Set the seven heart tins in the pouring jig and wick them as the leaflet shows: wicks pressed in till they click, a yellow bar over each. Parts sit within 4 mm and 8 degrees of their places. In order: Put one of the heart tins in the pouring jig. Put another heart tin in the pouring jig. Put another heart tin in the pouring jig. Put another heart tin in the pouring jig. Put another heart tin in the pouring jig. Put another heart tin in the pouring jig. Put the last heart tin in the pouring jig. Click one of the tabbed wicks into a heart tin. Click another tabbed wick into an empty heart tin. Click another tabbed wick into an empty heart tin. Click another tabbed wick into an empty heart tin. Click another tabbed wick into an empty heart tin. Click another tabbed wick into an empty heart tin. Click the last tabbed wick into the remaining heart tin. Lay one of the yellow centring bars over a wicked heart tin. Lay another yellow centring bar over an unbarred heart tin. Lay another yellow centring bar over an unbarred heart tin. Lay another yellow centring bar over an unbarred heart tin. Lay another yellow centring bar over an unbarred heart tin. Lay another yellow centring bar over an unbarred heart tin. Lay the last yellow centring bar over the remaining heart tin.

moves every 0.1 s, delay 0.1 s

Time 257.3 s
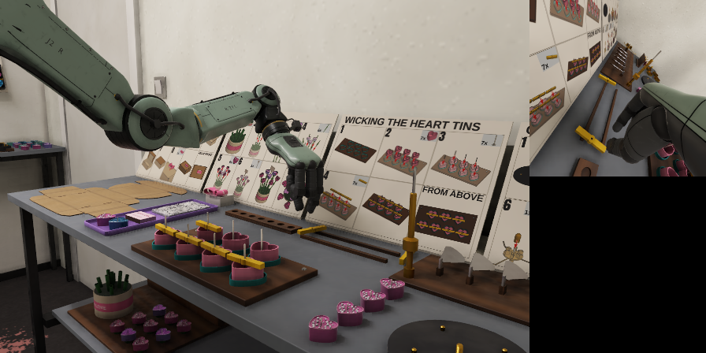C511 R522565500505600494556492418005t519539649i521574650m508552590r487548580e441516461

R506512504500505500500
R503514502
R502513501
R501511501
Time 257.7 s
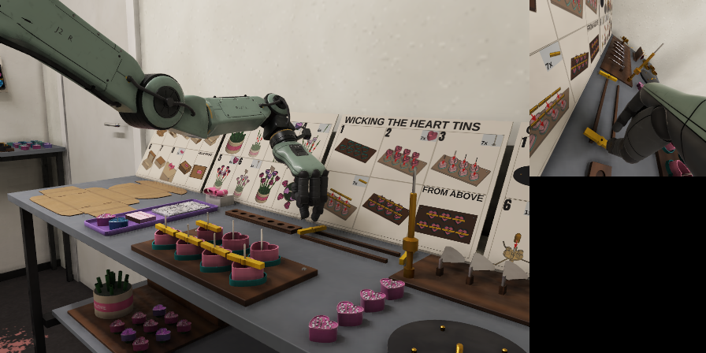C511 R524570501505600493550492414005t519539649i521574650m508552590r487548580e446507466

R501507500
hold
R500500500
hold
hold
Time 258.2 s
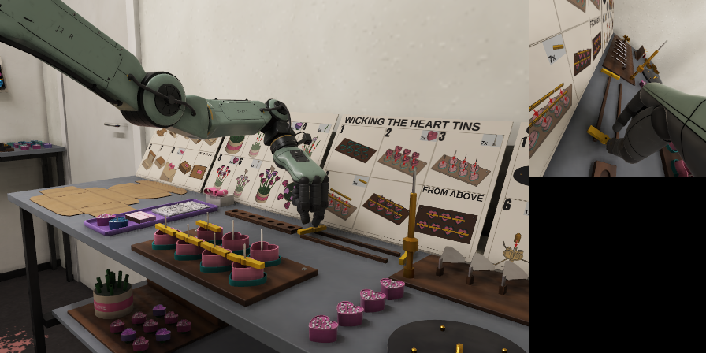C511 R524573502505600493551492414005t519539649i521574650m508552590r487548580e446506466

R499501500
R499504500
R499506500
R499506500
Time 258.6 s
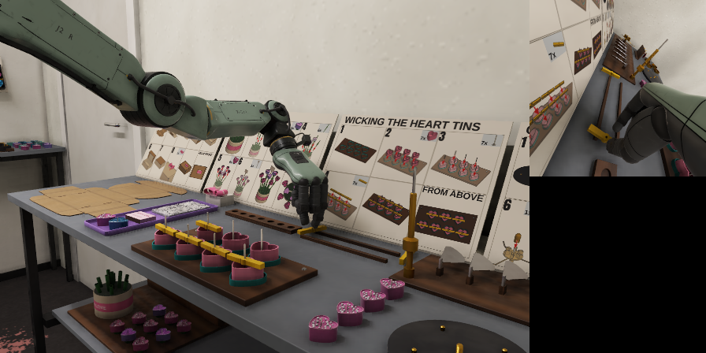C511 R524574502505600493551492414005t519539649i521574650m508552590r487548580e446506467

R499505500
R499505500
R499505500
R500504500
